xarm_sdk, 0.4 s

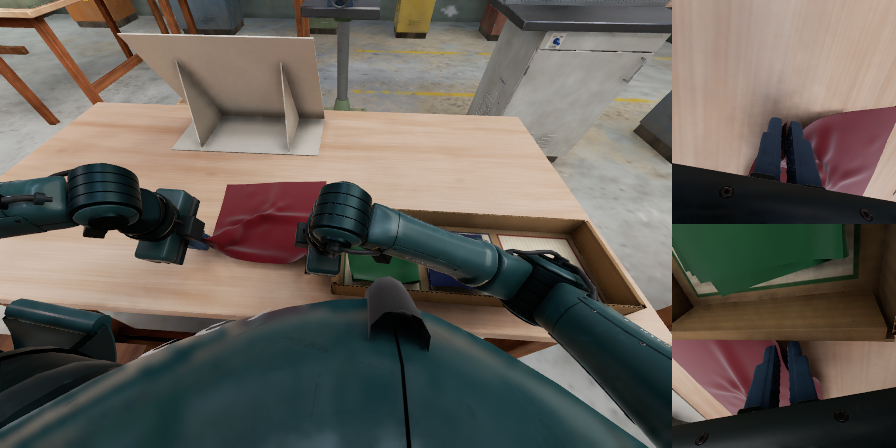R 351 95 30, 31 27 -91, -94 -8 -34, 10. L 329 316 33, 34 3 -94, 94 8 34, 7. Base. Head 10 52. Camera 103 13 441, 61 11 -79, 17 -98 0
right.set_servo_cartesian([350.8, 95.0, 29.8, -159.6, 13.2, -80.3])
right.set_gripper_position(75)
left.set_servo_cartesian([329.0, 315.8, 32.9, 160.3, -0.1, 94.8])
left.set_gripper_position(55)
base.move(0.0, 0.0, 0.0)
head.move(10.0, 52.0)

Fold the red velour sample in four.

right.set_servo_cartesian([350.8, 95.0, 29.7, -159.5, 13.2, -80.3])
right.set_gripper_position(240)
left.set_servo_cartesian([329.1, 315.9, 33.0, 160.3, -0.1, 94.8])
left.set_gripper_position(337)
base.move(0.0, 0.2, 0.0)
head.move(9.9, 51.9)
